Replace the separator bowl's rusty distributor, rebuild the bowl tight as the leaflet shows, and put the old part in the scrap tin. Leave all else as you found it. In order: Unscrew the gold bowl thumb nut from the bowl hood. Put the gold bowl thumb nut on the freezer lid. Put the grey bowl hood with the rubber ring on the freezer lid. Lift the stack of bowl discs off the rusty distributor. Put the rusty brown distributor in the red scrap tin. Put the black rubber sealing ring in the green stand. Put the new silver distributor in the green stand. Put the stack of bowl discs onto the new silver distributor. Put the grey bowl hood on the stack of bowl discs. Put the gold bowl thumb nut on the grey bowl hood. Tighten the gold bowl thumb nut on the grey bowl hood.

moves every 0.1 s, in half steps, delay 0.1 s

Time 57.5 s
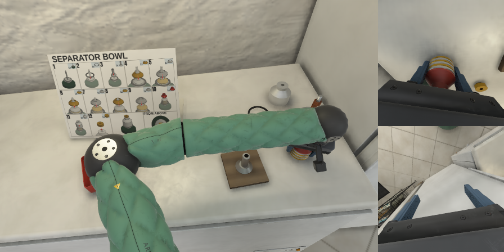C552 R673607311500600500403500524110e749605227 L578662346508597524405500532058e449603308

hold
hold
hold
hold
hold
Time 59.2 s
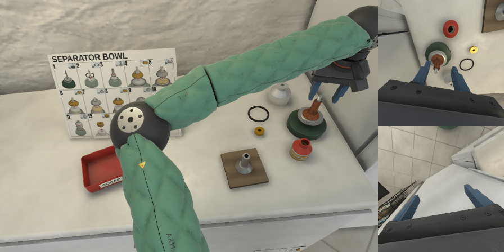C552 R673607311500600500403500524110e749605227 L587619365502600506404500527051e469584314

L515510536490496502500
L504530516
L498526502
L496508498
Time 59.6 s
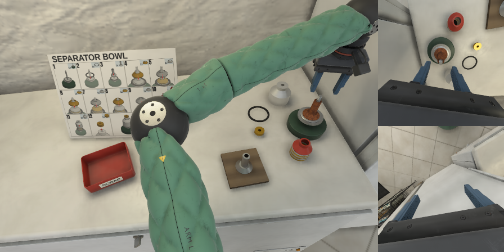C552 R673607311500600500403500524110e749605227 L591622372500600499403500524051e478585316

hold
hold
hold
hold
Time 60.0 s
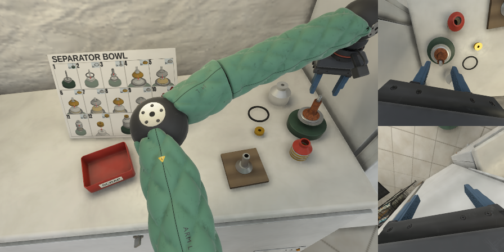C552 R673607311500600500403500524110e749605227 L591623372500600500403500524051e478585317

L498498500
L498498500
hold
hold
L498522498
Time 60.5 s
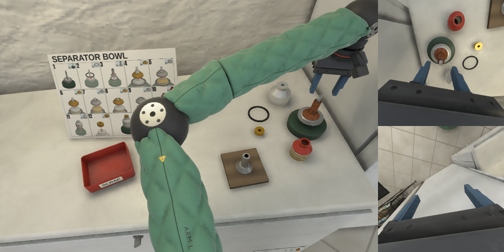C552 R673607311500600500403500524110e749605227 L591623372500600500403500524051e478585317

L498548498
L496562500e508534510
L496556500e510530510
L496540498500500500500e510524508
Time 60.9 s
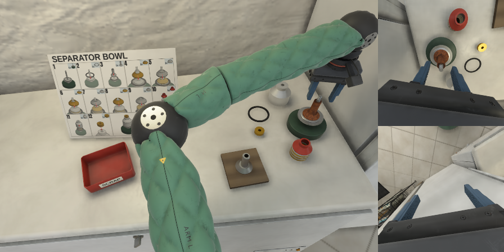C552 R673607311500600500403500524110e749605227 L591631372500600500403500524051e477589317

L498522496
L498508496
hold
L496498500
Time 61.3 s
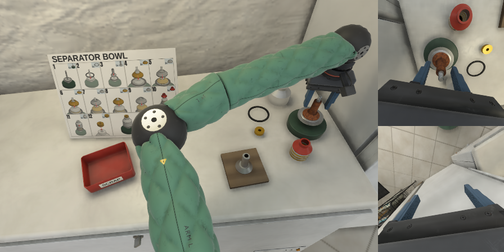C552 R673607311500600500403500524110e749605227 L591638372500600500403500524051e476592318

L496498500500500500460
L498498500500500500460
L498496498500500500460
L498496498500500500464
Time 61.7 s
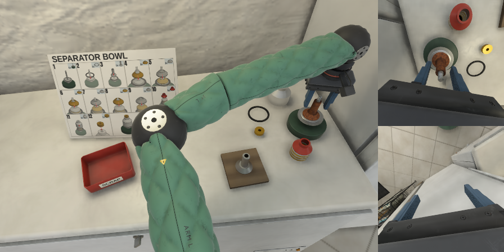C552 R673607311500600500403500524110e749605227 L591638372500600500403500524036e476592318

hold
hold
L498486498
L498470498
L498448498
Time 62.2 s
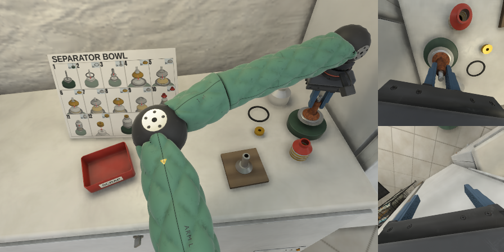C552 R673607311500600500403500524110e749605227 L591637372500600500403500524021e477592318

L498432498
L498422498e520470498
L498422498e522468498
L498430498e524474500
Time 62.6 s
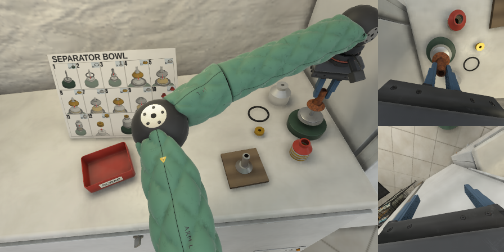C552 R673607311500600500403500524110e749605227 L591625373500600500403500524021e478586317

L498446498
L496466498
L496482498
hold
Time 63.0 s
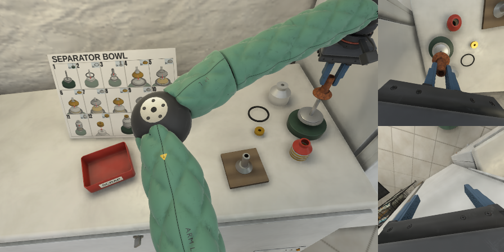C552 R673607311500600500403500524110e749605227 L591613372500600500403500524021e479581316

hold
hold
L490470496
L476444494
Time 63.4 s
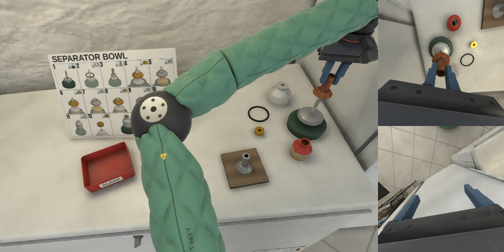C552 R673607311500600500403500524110e749605227 L591613372500600500403500524021e479581316

L448444487
L420470483e446500483
L400492479e424510477
L392506476e418522475
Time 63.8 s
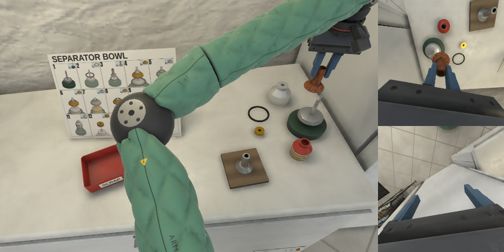C552 R673607311500600500403500524110e749605227 L578604370500600500403500524021e471578312

L388514476e418528473
L388516476e416528467
L388514474e417528463
L388512474e419528459
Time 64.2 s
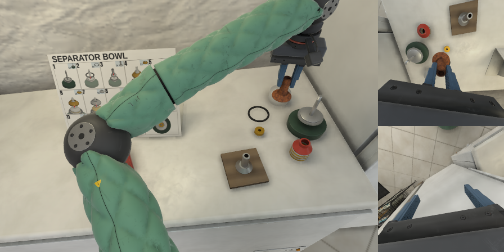C552 R673607311500600500403500524110e749605227 L555607365500600500403500524021e451582305

L386514474e421532457
L388516474e423532453
L390514476e429528451
L390514476e433528449
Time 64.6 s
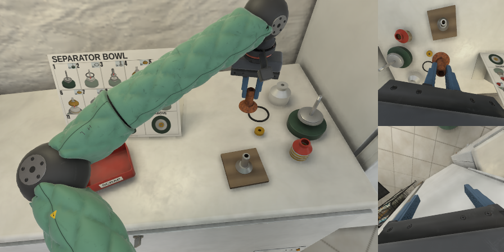C552 R673606311500600500403500524110e749605227 L531611360500600500403500524021e431588293

L390514474e435530447
L388512474e435532443
L388512474e439530441
L390514474e445528441
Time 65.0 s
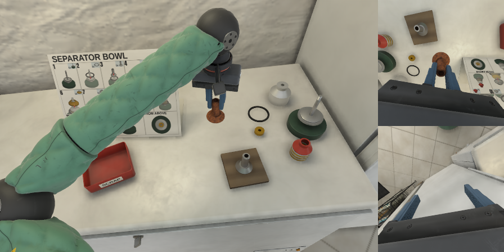C552 R673606311500600500403500524110e749605227 L507615355500600500403500524021e415594280

L390514474
L390514474
L392514474
L392512474
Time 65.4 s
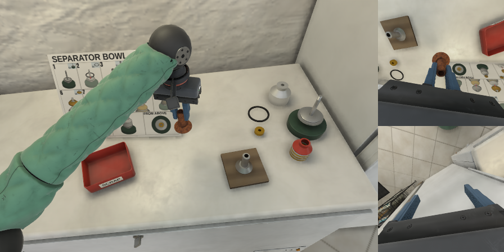C552 R673606311500600500403500524110e749606227 L480619350500600500403500524021e399602261

L392512474
L392512474
L392512474
L392514474
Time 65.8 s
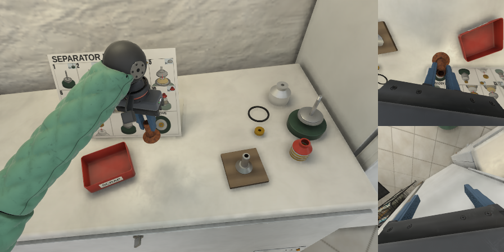C552 R673606311500600500403500524110e749606227 L460622346500600500403500524021e392607249

L392514474
L390516474
L394526474
L406544477
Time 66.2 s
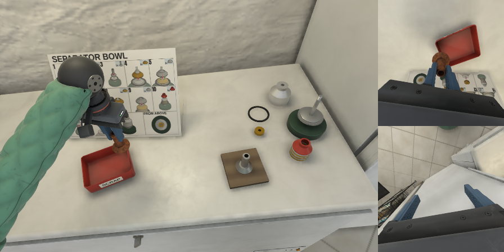C552 R673606311500600500403500524110e749606227 L433628340500600500403500524021e384614231

L432568483
L458586489
L482586494
Re498502508 L494570496e498512492
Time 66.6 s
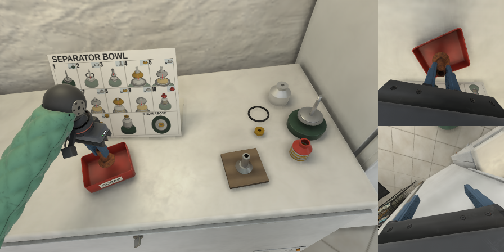C552 R673606311500600500403500524110e749606227 L423643338500600499403500524021e382617223

L502546498
L502526498502500500524
hold
L502498496500500500500
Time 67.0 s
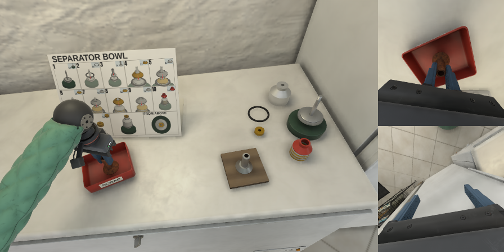C552 R673607311500600500403500524110e749606227 L422652338500600500403500524021e381619220

hold
hold
L500496498
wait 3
L502496498
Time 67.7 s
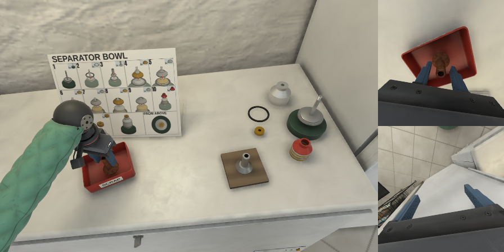C552 R673606311500600500403500524110e749606227 L422653338500600500403500524045e381619220

hold
L506494498
hold
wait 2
L502466496
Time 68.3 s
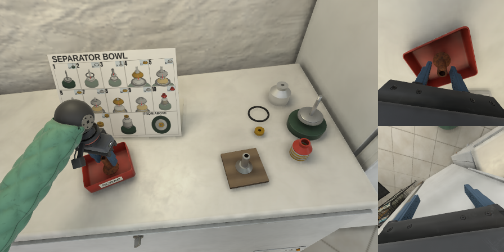C552 R673607311500600500403500524110e749606227 L423652338500600500403500524045e381619220

L504432498500500500505
L518406504502498500500
L536404511504498500506
L566424523508498498500
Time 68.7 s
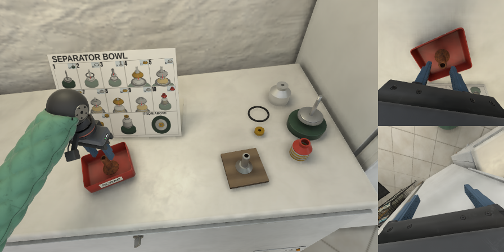C552 R673606311500600500403500524110e749606227 L424641338500600500403500523050e382617223

L589452535510496498505
L603478542510496498500
L607494540512496498505
L611498542512496496500
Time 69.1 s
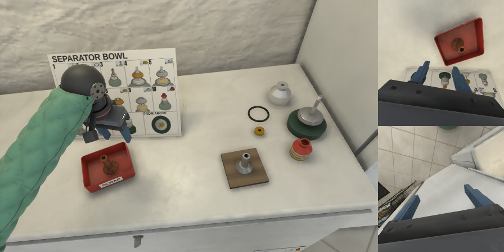C552 R673607311500600500403500524110e749606227 L441630345501600507402499521056e385613234

L609496540512496496505e529476566
L609496540514494496500
L607496540514494498505
L607500542512496498500
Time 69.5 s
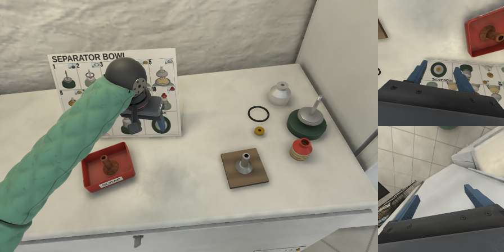C552 R673607311500600500403500524110e749606227 L464630354503599516402500517066e391609247

L611498544512496496504
L607496542514496496500e547478575
L607498540514496498505e551476575
L605496540514494498500e557476577
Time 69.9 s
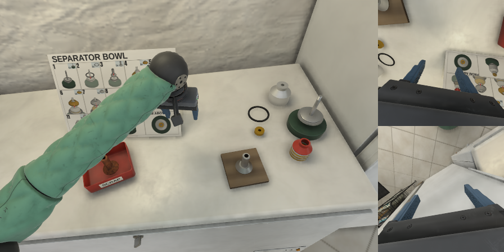C552 R673607311500600500403500524110e749606227 L490631365503597526401500514080e402603265

L609496542514494498505
L607494542514496498500
L609496542514496498505
L609498540512496498500
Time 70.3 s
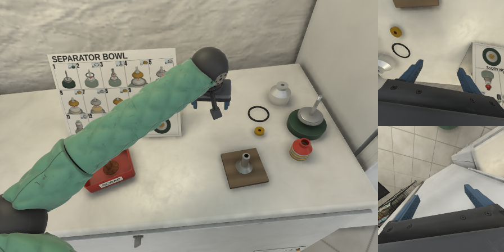C552 R673607311500600500403500524110e749606227 L513631374503594535400500510090e414600281

L607498540512496498505e579484575
L609496542514496498500e583482573
L607498542514496498504e587488571
L599514537514496500500e583502565
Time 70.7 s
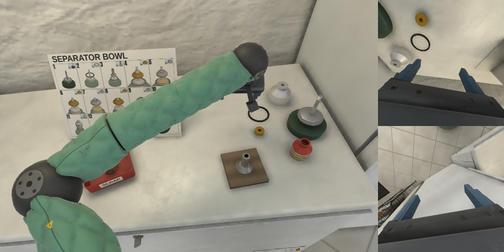C552 R673606311500600500403500524110e749605227 L534631383503591542400500507095e426597292

L594538533512496500500e583508561
L564568523508496500500
L534588513506498498500
L512584504
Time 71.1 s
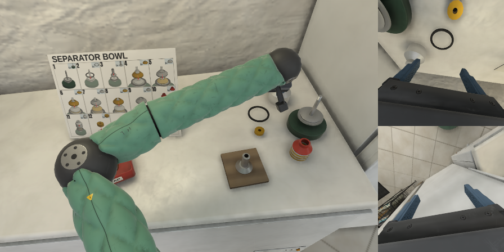C552 R673607311500600500403500524110e749605227 L552639390501587549400499503099e440597302

L500562498502500500504e510528510
L498532496500500500500
hold
L500496500500500500497
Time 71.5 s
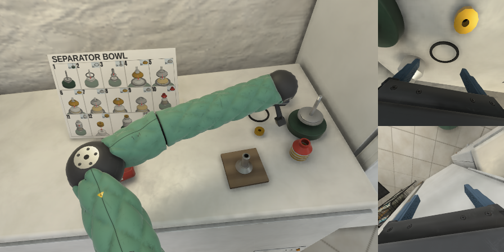C552 R673607311500600500403500524110e749605227 L554654391502587550400500503103e441603304

hold
hold
L498498498500500500507
hold
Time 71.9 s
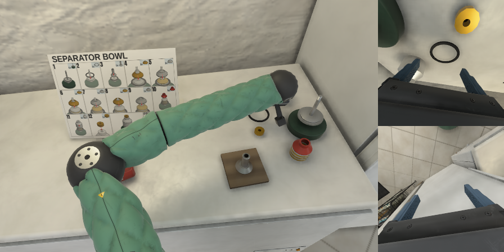C552 R673607311500600500403500524110e749605227 L554654391501587550400500503100e441603304

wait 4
L498496498
hold
hold
L498498498
hold
L498500498
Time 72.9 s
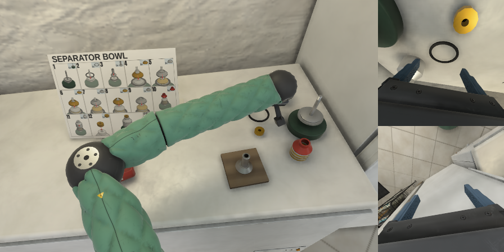C552 R673607311500600500403500524110e749605227 L554654391501587550400500503100e441603304

L498514498
L498528498
L498532498
L496528498
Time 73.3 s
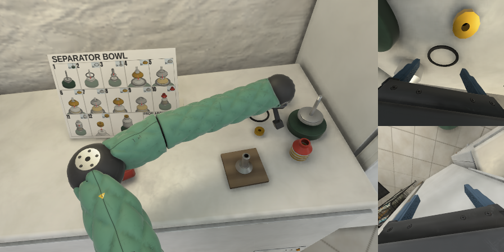C552 R673607311500600500403500524110e749605227 L554658391501587550400500503100e441605304

L498520498
L498512498
L500504498
hold
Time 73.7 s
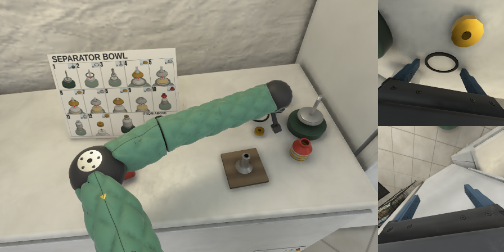C552 R673607311500600500403500524110e749605227 L553662391501587550400500503100e441607304

hold
L500500498500500500471
hold
hold
hold
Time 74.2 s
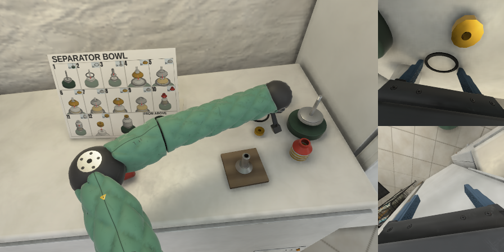C552 R673607311500600500403500524110e749605227 L553662391501587550400500503076e440608304

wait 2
L500496498
L500478498
L500458498e508486504
L500448498e510478504
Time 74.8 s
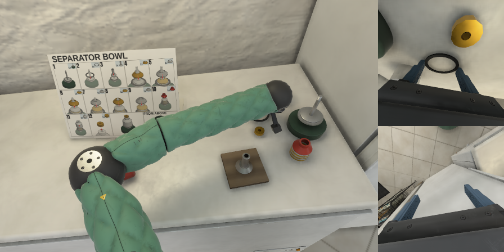C552 R673607311500600500403500524110e749605227 L553661391501587550400500503076e440607304

L498452498
L500470498
hold
hold
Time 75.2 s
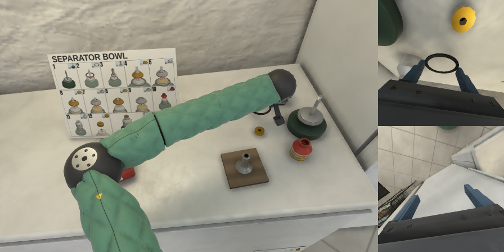C552 R673606311500600500403500524110e749605227 L553652391501587550400500503076e441603303

hold
L502466496
L508434494
L526412486e528466512
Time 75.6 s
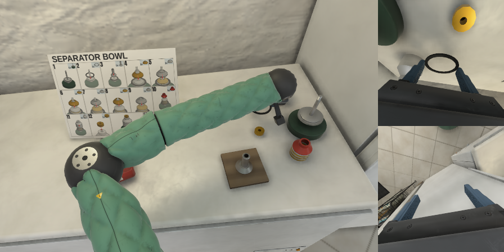C552 R673607311500600500403500524110e749605227 L554650391501587550400500503076e441602303

L544406477e542458519
L564412467e554460525
L579426463e564466529
L587434461e572468531
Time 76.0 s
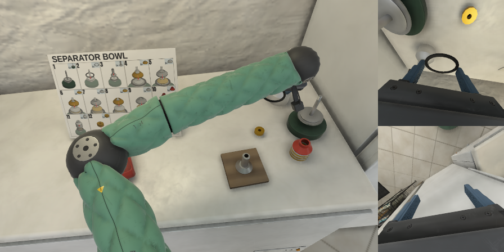C552 R673606311500600500403500524110e749605227 L562632386502587550400500503076e447593306

L587438459e574468529
L583442459e574470527
L577458461e570480525
L560502469e558500523
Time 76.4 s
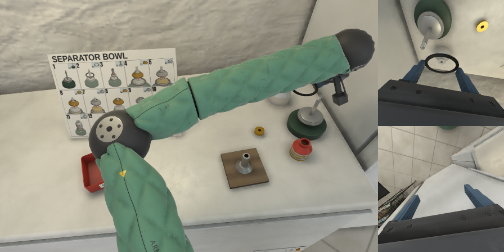C552 R673607311500600500403500524110e749605227 L583618377501587550400500503076e464584312

L544546479e540522521
L522576488e522538518
L504586496e508546514
L496588496e502550512
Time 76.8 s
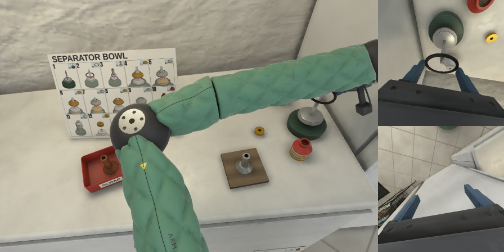C552 R673607311500600500403500524110e749605227 L591626374501587550400500503076e468587314

L496578498e502544510
L498556498
L498538498
L498516498
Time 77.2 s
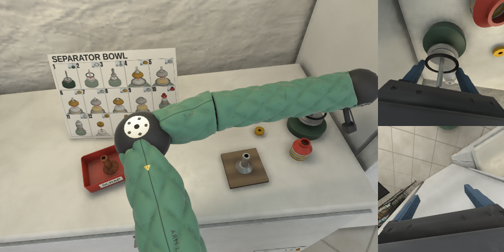C552 R673607311500600500403500524110e749605227 L591643373501587550400500503076e467594315

L498504498
hold
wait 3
L496498498
hold
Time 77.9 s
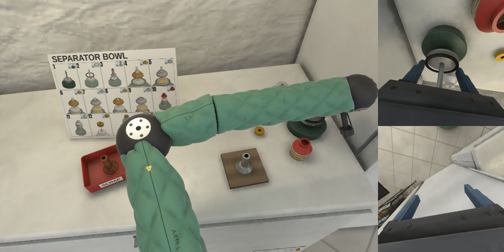C552 R673607311500600500403500524110e749605227 L591646373501587550400500503076e467596316

L496496500
hold
hold
L498498498
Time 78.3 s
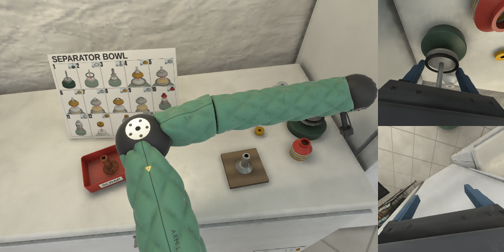C552 R673607311500600500403500524110e749605227 L591646374501587550400500503076e467596316

L498500498
L498502498
L498506500
L496508500
L496508498
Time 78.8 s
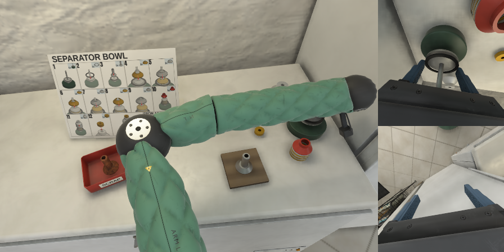C552 R673607311500600500403500524110e749605227 L591647374501587550400500503076e467596316

L498502498
hold
hold
L498502498500500500523
hold
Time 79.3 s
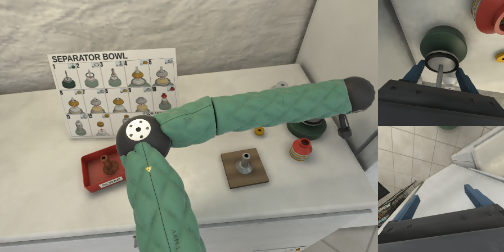C552 R673607311500600500403500524110e749605227 L591648374501587550400500503076e467597316

hold
hold
L498492498
L498468498
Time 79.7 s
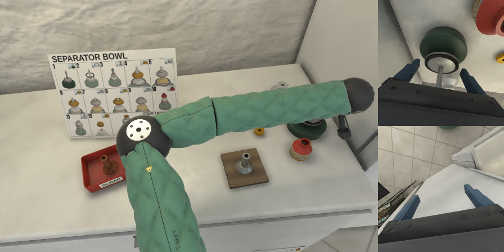C552 R673607311500600500403500524110e749605227 L591649374501587550400500503099e467597316

L498440498e510480500
L496414498e508464496
L494398494498502500496e506460494
L478398484494502500500e494466490
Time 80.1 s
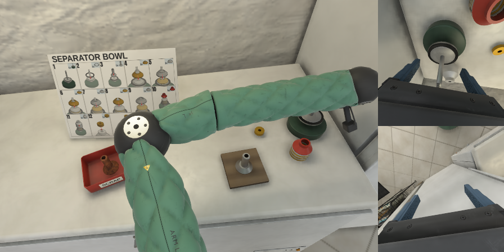C552 R673607311500600500403500524110e749605227 L591638374501587550400500503099e467592315

L458414471490504500488e472476484
L435446459484506500500e450492477
L417476445480508502492e436506473
L407500439478508502500e426520469
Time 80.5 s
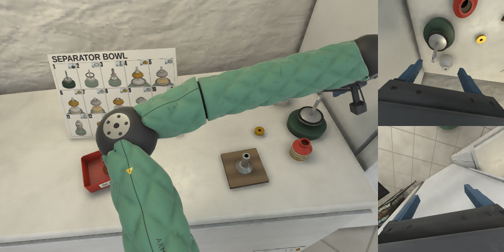C552 R673607311500600500403500524110e749605227 L583621368503590544400500506087e460585310

L409508439476508502492e428522467
L409512439476510504500
L409510437476510504492
L405510435476508504500
